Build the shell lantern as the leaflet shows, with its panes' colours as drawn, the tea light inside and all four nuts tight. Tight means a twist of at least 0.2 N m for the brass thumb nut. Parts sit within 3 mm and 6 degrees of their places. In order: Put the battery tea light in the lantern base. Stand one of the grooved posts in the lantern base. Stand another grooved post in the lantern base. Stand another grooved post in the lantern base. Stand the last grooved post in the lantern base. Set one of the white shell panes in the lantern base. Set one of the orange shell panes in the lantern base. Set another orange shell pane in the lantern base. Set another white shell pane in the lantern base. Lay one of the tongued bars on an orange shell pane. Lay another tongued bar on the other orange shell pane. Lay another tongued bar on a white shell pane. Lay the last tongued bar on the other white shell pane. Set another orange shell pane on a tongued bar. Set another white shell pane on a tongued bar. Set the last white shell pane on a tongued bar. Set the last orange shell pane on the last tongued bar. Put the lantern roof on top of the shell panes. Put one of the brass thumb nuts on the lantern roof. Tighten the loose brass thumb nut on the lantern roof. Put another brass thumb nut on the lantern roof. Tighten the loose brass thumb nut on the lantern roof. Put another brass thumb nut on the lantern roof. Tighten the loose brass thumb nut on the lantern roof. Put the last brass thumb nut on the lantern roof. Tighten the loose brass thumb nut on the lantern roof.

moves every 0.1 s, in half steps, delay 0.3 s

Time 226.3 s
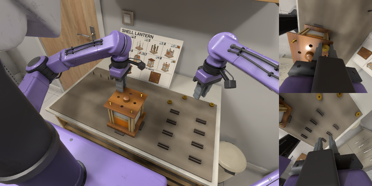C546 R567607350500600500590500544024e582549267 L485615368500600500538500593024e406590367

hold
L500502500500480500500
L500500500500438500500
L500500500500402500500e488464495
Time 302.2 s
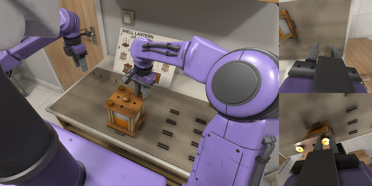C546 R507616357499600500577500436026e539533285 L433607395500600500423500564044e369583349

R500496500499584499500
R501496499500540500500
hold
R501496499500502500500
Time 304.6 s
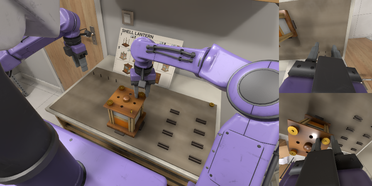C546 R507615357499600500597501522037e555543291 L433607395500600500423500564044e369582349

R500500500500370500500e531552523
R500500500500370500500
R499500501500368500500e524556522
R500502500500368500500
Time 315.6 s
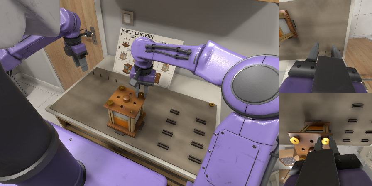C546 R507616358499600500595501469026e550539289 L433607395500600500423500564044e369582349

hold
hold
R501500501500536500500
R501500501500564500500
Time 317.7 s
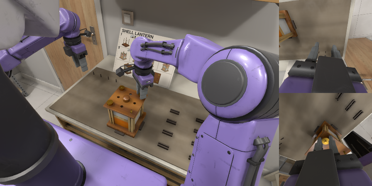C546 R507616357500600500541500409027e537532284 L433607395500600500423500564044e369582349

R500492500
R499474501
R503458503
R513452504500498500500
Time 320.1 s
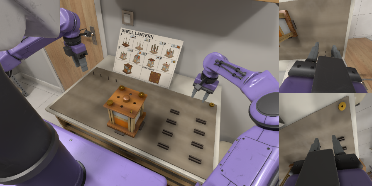C546 R584636373502600505582501443044e574557289 L433607395500600500423500564044e369582349

R587540520503482497500
R560534514503488497500
R530522508501492499500
R510510507
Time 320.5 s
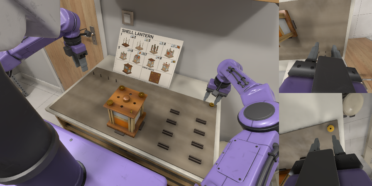C546 R605644376502600506589501455044e578571294 L433607395500600500423500564044e369582349

hold
hold
hold
hold
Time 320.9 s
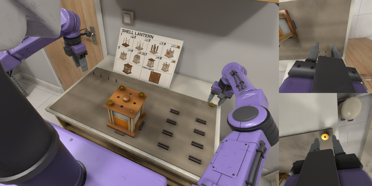C546 R611648378502600506591501459044e577580298 L433607395500600500423500564044e369582349

hold
R500514503500502500500
R499526504
R500534506
R502530504
R501520501
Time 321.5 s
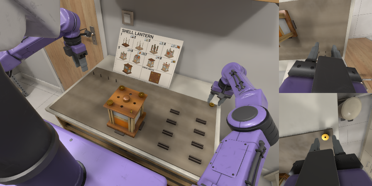C546 R611649378502600507591501459044e577580298 L433607395500600500423500564044e369582349

hold
hold
R500500500501500499460
R500500500501500499460
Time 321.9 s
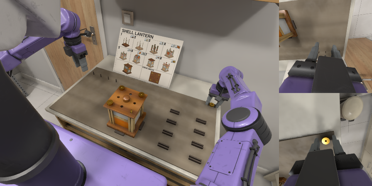C546 R611655379502600506591501458044e576584300 L433607395500600500423500564044e369582349

R500500500500500500474
hold
R500498500
R499482499
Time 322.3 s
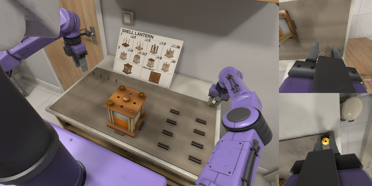C546 R611655379503600507591500458026e576583300 L433607395500600500423500564044e369582349

R494464495
R478448488500494500500
R454444480500486500500
R425444470499476499500e522420447
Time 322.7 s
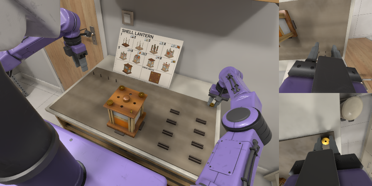C546 R611654379503600506591500458026e576583300 L433607395500600500423500564044e369582349

R405448459497468500500
R393452457497464500500
R393454457497464503500
R393454457497464503500
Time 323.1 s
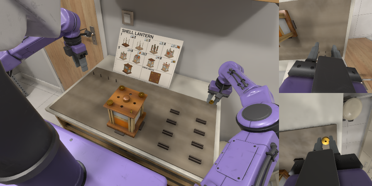C546 R604645376503600507594500465026e579571293 L433607395500600500423500564044e369582349

R393454457496464502500
R390456457497462500500e495460463
R389458456499462501500
R388458457499462501500
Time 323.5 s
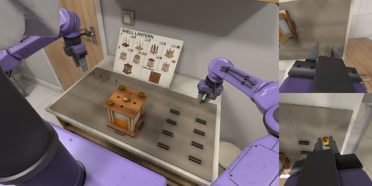C546 R584636368501600507599500487026e580559283 L433607395500600500423500564044e369582349

R388456457499464501500
R389456459499464501500
R389454459499464501500e484474488
R389454459499462501500
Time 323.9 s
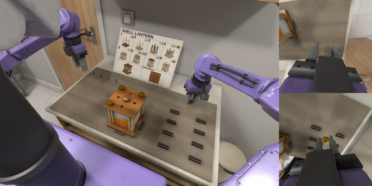C546 R564628360500600506599500511026e579551277 L433607395500600500423500564044e369582349

R389454459499462501500
R389456459499462501500
R391456460499464501500
R389456461499464501500e469478507
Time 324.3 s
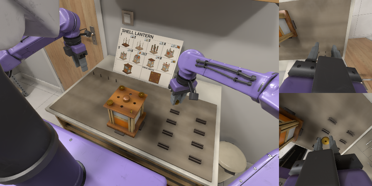C546 R544620352498600506594500533026e576546273 L433607395500600500423500564044e369582349

R389456464499464501500e469480510
R396460462500464500500e468482511
R405466465501468501500
R411478465500470503500
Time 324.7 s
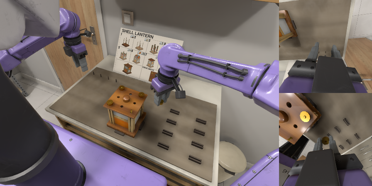C546 R524612345497600505584500554026e571541273 L433607395500600500423500564044e369582349

R418490466500474503500
R435508473499480501500
R457520485500486500500
R478524494
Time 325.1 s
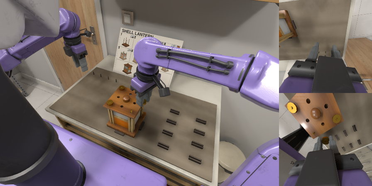C546 R506605338496600505571500570026e565537275 L433607395500600500423500564044e369582349

R496522499
hold
R501506499
hold
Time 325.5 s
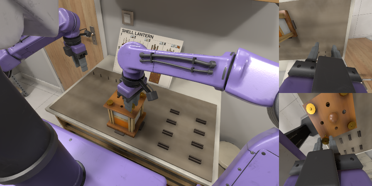C546 R497608335495600504563500577026e561536278 L433607395500600500423500564044e369582349

hold
R500504500
R501508501
R501512501
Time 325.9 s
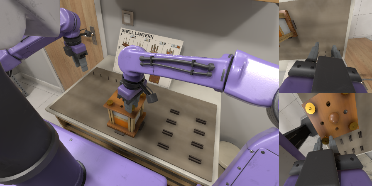C546 R497610335495600504563500577026e561537278 L433607395500600500423500564044e369582349

R500512500
R499512499
R499514499
R500514500
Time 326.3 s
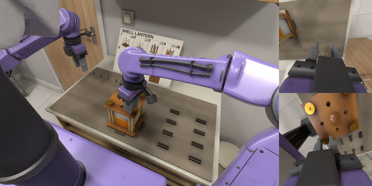C546 R497611335495600504563500577026e561537278 L433607395500600500423500564044e369582349

R500514500
hold
R500504500
hold
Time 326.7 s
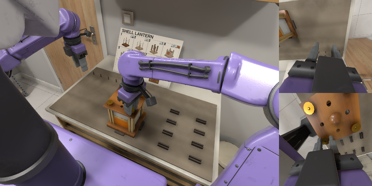C546 R496614335495600504563500577026e561537279 L433607395500600500423500564044e369582349

hold
R500504500500500500515
R500504500500500500511
hold
hold
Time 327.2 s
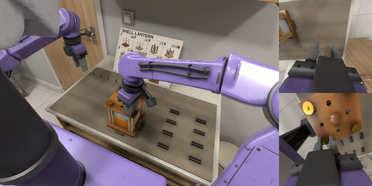C546 R497614335495600504563500577026e561537280 L433607395500600500423500564044e369582349

hold
R501500499497500497500e498504509
R501502499494500495500
R501502499493500493500
R500502500495476493500
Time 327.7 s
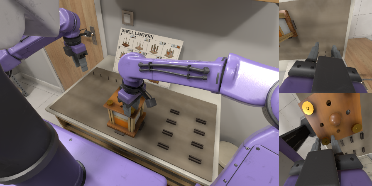C546 R497615335495600504563500578037e560538280 L433607395500600500423500564044e369582349

R500500500497434494500
R501500499499400499500e531544531
R503500500500382500500
R504500501501378501500e540558534
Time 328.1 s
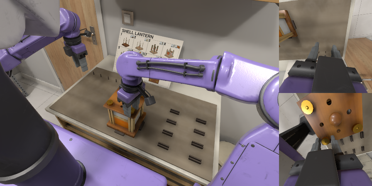C546 R497615335499600500560501580037e559538282 L433607395500600500423500564044e369582349

R501500501501378501500
R499500499500378500500e528558531
R499500499501378499500
R500500500501378499500
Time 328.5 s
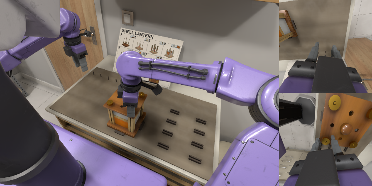C546 R497615335500600499495501600037e565547287 L433607395500600500423500564044e369582349

R500500500500378500500e517558529
R500502500500378500500
R500502500501378501500e513564528
R500502500501378501500
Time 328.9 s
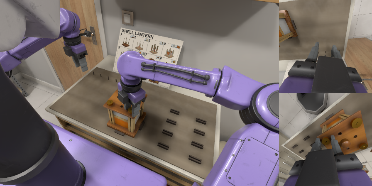C546 R497615335500600500426500567037e570557293 L433607395500600500423500564044e369583349

R500500500500378500500e505560524
R500500500500378500500
R500500500500378500500e498562523
R500502500500378500500
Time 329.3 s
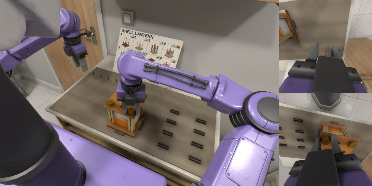C546 R497615335500600500400500496037e572568298 L433607395500600500423500564044e369582349

R500502500500378500500
R500500500500378500500e491560519
R500500497501378501500
R499500499501400501500
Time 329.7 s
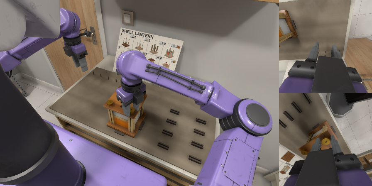C546 R497615335500600500433500426037e572579302 L433607395500600500423500564044e369583349

R500502500501442499500
hold
hold
R501500499500502500463
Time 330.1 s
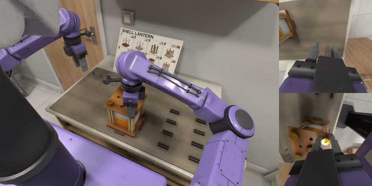C546 R497615335499600500501500400037e570589305 L433607395500600500423500564044e369582349

hold
hold
hold
R501500499500524500500
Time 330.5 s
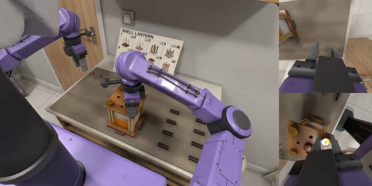C546 R497615335500600501510501401028e570590305 L433607395500600500423500564044e369582349

R501500499500570500500e507472493
R501500499500608500500
R501500499499628501500
R501500499499632501500e510438480
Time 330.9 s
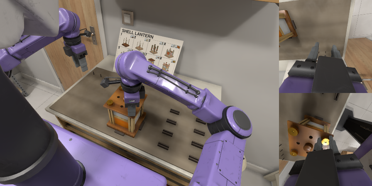C546 R497615335500600501506501400026e570589305 L433607395500600500423500564044e369582349

R501500499500632500500
R501500499499632499500e503438479
R500500500497632500500
R500500500499632501500
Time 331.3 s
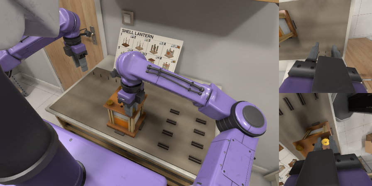C546 R497615335500600501438500422026e572580302 L433607395500600500423500564044e369582349

R500500500499632501500e493434472
R503498500500632500500
R503498500500632500500e487440472
R503498500499632501500
